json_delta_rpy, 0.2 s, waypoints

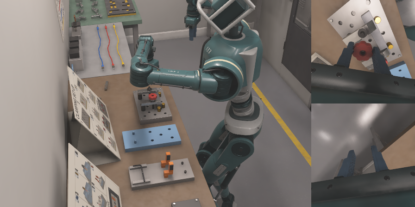R 267 -348 227, 0 0 -100, 15 99 0, 35. L 420 8 141, 0 0 -100, -94 33 0, 40. Base. Camera -68 1483 1108, 24 -78 -58, -96 -27 -3

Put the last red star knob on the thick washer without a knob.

{"right": {"position": {"x": 0.2, "y": 0.0, "z": 0.1}, "rotation": {"roll": 0.1, "pitch": -0.1, "yaw": 0.0}}, "left": {"position": {"x": 0.8, "y": -16.4, "z": -16.7}, "rotation": {"roll": -0.1, "pitch": 0.0, "yaw": 1.1}, "grip": 0.27}, "base": {"forward": 0.1, "left": -0.2, "turn_left": 0.0}}
